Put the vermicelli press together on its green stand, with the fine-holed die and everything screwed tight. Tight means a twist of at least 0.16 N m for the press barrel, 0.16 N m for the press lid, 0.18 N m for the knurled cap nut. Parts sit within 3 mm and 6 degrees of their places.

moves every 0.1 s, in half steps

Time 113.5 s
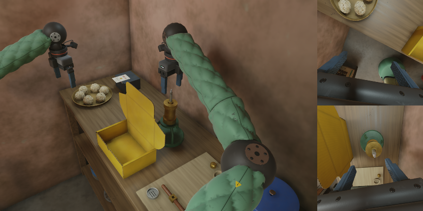C536 R515628454500600500566500575074e551604336 L399641483499600500574500433110e297636430

R504454395500414500500e557450436
R503482381500408500500e567468423
R501508377500406500500e566506428
R499528376497406501500e564534431
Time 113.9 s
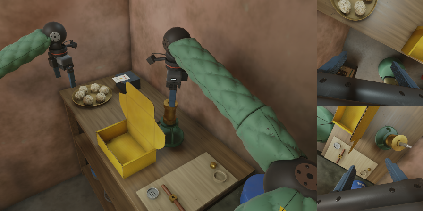C536 R515626429500600501502499600074e566597318 L399641483499600500574500433110e297636430

R498542378497406501488e560550434
R499552381497404501500e557556431
R498558385497404501486e550558435
R502568392497404501500e543562439
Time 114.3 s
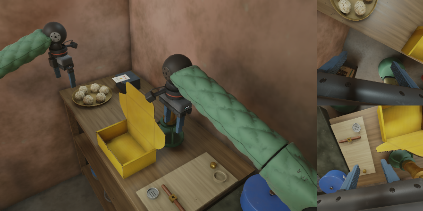C536 R514638403500600501434500575054e580607300 L399641483499600500574500433110e297636430

R503580397499404502490e541566436
R500588409499406502500
R498596417498406499500
R499604427498406499500
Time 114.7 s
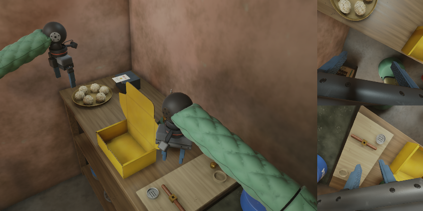C536 R514658384501600501401500513044e588621285 L399641483499600500574500433110e297636429

R500606437500408500500
R500600453500416500500e512556465
R499584471500430500500
R498564485500446500500
